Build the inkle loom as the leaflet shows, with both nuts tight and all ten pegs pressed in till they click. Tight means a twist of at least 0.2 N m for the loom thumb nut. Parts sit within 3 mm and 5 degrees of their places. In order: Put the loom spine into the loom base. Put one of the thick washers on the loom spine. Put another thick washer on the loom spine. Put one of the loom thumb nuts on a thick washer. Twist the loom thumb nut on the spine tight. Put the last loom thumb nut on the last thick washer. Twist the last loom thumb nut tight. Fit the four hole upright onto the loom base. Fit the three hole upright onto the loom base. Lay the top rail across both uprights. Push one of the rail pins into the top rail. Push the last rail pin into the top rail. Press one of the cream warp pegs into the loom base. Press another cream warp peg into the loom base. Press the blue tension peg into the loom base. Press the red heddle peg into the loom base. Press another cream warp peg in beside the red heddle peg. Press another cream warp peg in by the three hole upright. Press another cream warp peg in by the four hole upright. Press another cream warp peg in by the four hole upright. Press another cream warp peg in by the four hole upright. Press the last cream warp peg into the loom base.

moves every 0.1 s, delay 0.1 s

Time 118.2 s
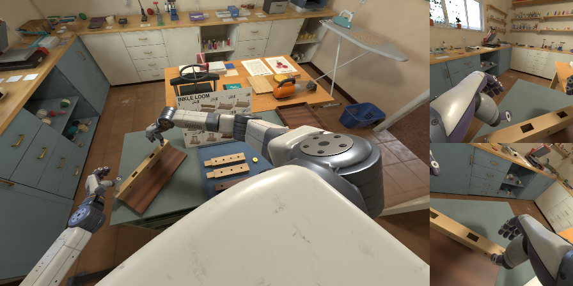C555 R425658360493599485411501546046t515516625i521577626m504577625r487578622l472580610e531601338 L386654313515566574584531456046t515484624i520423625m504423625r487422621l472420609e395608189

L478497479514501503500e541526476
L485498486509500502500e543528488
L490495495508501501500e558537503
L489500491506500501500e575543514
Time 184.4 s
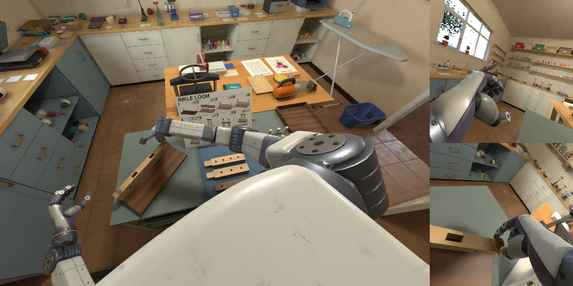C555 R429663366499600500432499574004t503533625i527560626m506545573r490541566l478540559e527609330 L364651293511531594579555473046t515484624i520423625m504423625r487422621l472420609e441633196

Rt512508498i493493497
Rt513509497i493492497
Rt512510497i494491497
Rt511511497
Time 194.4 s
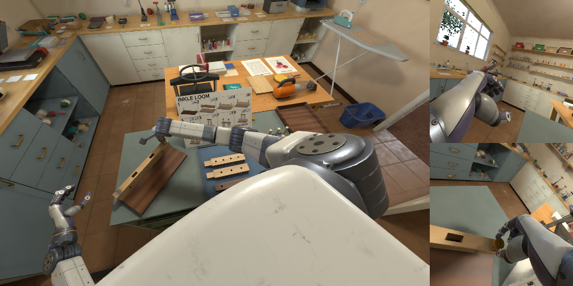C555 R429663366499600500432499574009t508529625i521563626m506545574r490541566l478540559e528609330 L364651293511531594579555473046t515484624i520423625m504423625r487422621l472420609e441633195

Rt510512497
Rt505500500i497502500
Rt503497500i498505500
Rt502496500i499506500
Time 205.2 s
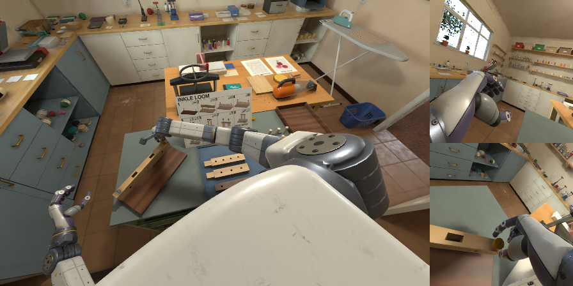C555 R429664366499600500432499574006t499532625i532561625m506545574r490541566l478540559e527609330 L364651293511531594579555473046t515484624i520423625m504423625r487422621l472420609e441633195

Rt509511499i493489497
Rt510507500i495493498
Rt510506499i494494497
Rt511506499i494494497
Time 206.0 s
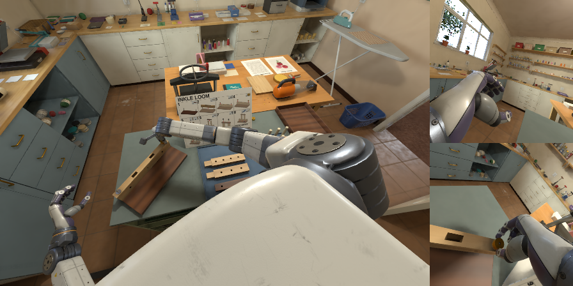C555 R429664366499600500432499574009t509530625i522563626m506545574r490541566l478540559e528609330 L364651293511531594579555473046t515484624i520423625m504423625r487422621l472420609e441633195

Rt509511497i495491497
Rt508512497
Rt503498499i498504500
Rt502495499i499507500
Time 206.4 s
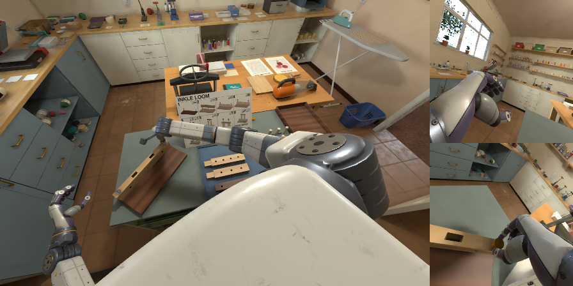C555 R429664366499600500432499574010t516529625i515564625m506545574r490541566l478540559e527609330 L364651293511531594579555473046t515484624i520423625m504423625r487422621l472420609e441633195

Rt499495500i501506500
Rt493497500i507503500
Rt485502500i513498500
Rt483507500i516493500
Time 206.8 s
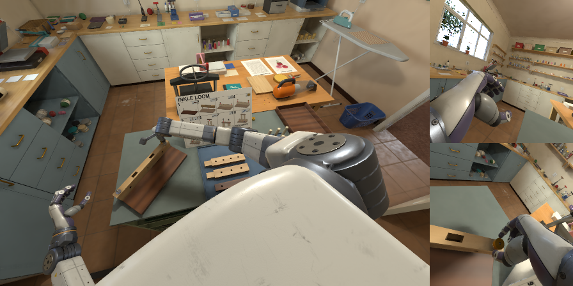C555 R429664366499600500432499574018t513524625i519570625m506545574r490541566l478540559e528609330 L364651293511531594579555473046t515484624i520423625m504423625r487422621l472420609e441633196

Rt488509500i511492500
Rt497510500i503491499
Rt506512499i496489498
Rt510512499i493488497
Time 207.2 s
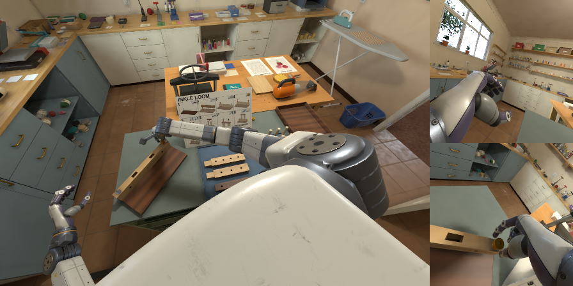C555 R429664366499600500432499574004t499533625i531560625m506545574r490541566l478540559e527609330 L364651293511531594579555473046t515484624i520423625m504423625r487422621l472420609e441633195

Rt510506500i495493498
Ri495494498
Rt510505499i495494498
Rt511506498i494494497
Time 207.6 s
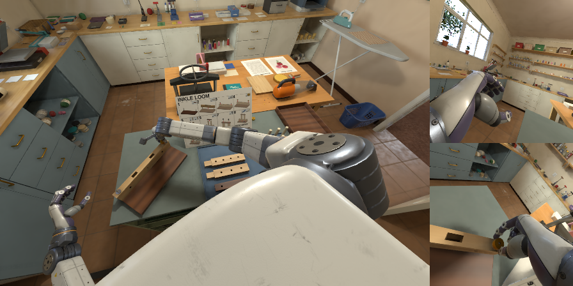C555 R429664366499600500432499574002t503534625i528558625m506545574r490541566l478540559e527609330 L364651293511531594579555473046t515484624i520423625m504423625r487422621l472420609e440633195

Rt512506498i493494497
Rt512507498i492494497
Rt512509497i493493497
Rt511510497i494492497
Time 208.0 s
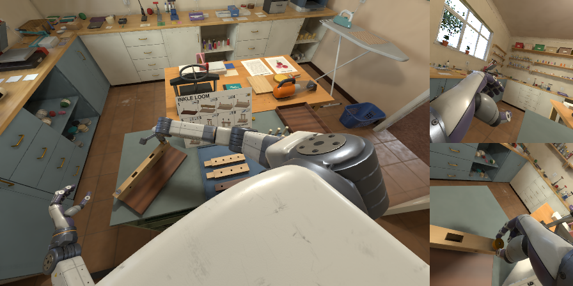C555 R429664366499600500432499574008t508530625i522562625m506545574r490541566l478540559e528609330 L364651293511531594579555473046t515484624i520423625m504423625r487422621l472420609e441633195

Rt509512497
Rt505499500i498503500
Rt503496500i499506501
Rt501495500
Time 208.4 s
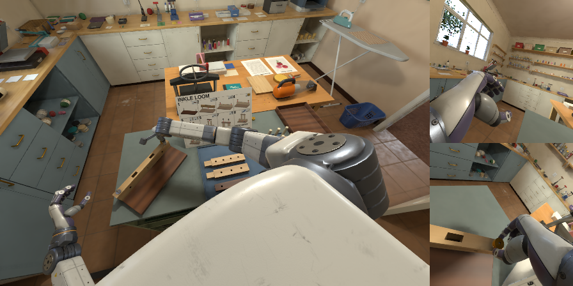C555 R429664366499600500432499574013t516527625i515565625m506545574r490541566l478540559e527609330 L364651293511531594579555473046t515484624i520423625m504423625r487422621l472420609e440633195

Rt496497500i504504500
Rt488501500i511500500
Rt483506500i515495500
Rt485508500i514492500
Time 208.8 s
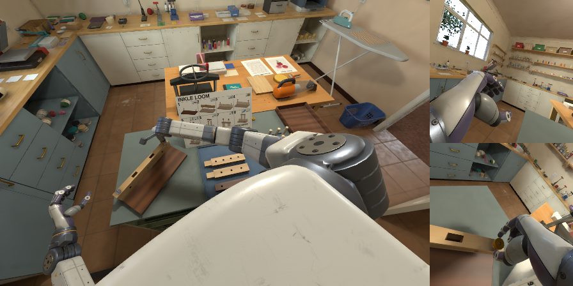C555 R429664366499600500432499574017t509524625i522569626m506545574r490541566l478540559e528609330 L364651293511531594579555473046t515484624i520423625m504423625r487422621l472420609e441633196

Rt493509499i506491499
Rt503511499i498490498
Rt509512499i493488497
Rt510507500i494491498
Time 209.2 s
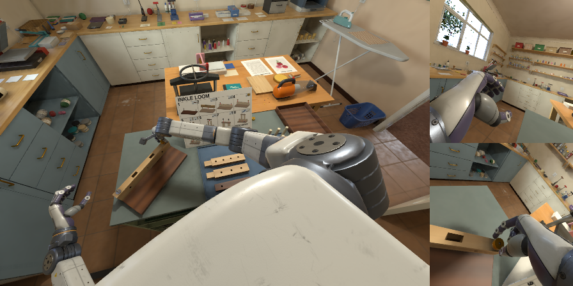C555 R429664366499600500432499574003t499534625i531560625m506545574r490541566l478540559e527609330 L364651293511531594579555473046t515484624i520423625m504423625r487422621l472420609e441633196

Rt510506500i495493498
Rt510506499
Rt511506499i494494497
Rt512506498i493494497
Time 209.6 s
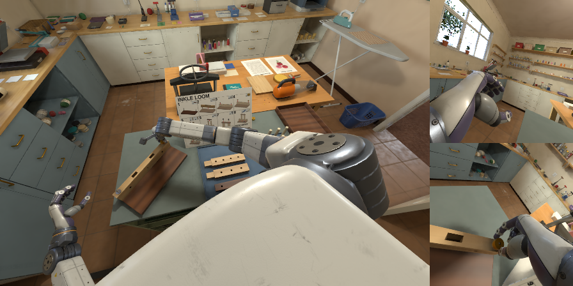C555 R429664366499600500432499574003t502533625i528559626m506545574r490541566l478540559e527609330 L364651293511531594579555473046t515484624i520423625m504423625r487422621l472420609e441633196

Rt513507498i493494497
Rt513509497i493492497
Rt512510497i494491497
Rt511511497
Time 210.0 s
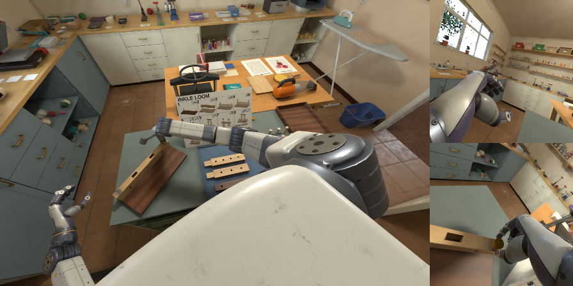C555 R429664366499600500432499574010t510529625i519564626m506545574r490541566l478540559e527609329 L364651293511531594579555473046t515484624i520423625m504423625r487422621l472420609e441633195

Rt505499500i497502500
Rt504497500i499504500
Rt502495500i499506500
Rt499497500i502504500
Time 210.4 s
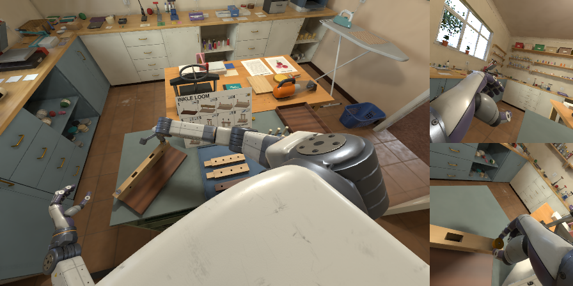C555 R429664366499600500432499574015t516526625i515567626m506545574r490541566l478540559e527609330 L364651293511531594579555473046t515484624i520423625m504423625r487422621l472420609e440633195

Rt491499500i508501500
Rt484504500i514496500
Rt483508500i515493500
Rt490509500i510492500
